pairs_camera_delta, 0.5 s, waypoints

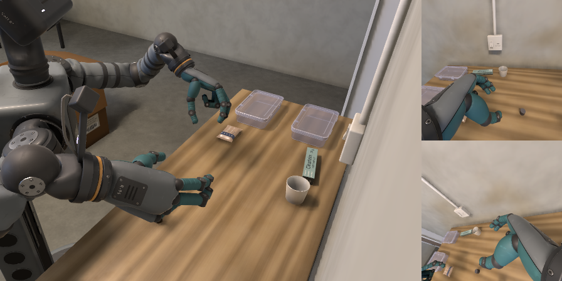R -46 48 548, 36 -11 93, 85 46 -27, 74, tips 15 2 124, 24 92 126, 7 92 125, -10 40 66, -22 39 60. L -7 -57 872, 3 100 4, -100 3 5, 49, tips 15 -15 124, 24 -78 126, 6 -79 125, -10 -40 66, -21 -39 60. Camera 1346, 4 -82 -58

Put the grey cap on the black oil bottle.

R: position x=-14 y=+55 z=+62 rotation rx=-2.4 ry=-22.8 rz=-22.9 grip=+1 thumb thumb_x=+0 thumb_y=-1 thumb_z=+0 index index_x=+0 index_y=+0 index_z=+0 middle middle_x=+0 middle_y=+0 middle_z=+0 ring ring_x=+0 ring_y=+0 ring_z=-1 little little_x=+0 little_y=+0 little_z=+0 | L: position x=-12 y=+63 z=-42 rotation rx=+16.1 ry=+9.0 rz=+5.4 grip=+1 thumb thumb_x=+0 thumb_y=+0 thumb_z=+0 index index_x=+0 index_y=-1 index_z=+0 middle middle_x=+0 middle_y=+0 middle_z=+0 ring ring_x=+0 ring_y=+0 ring_z=+0 little little_x=+1 little_y=+0 little_z=+0
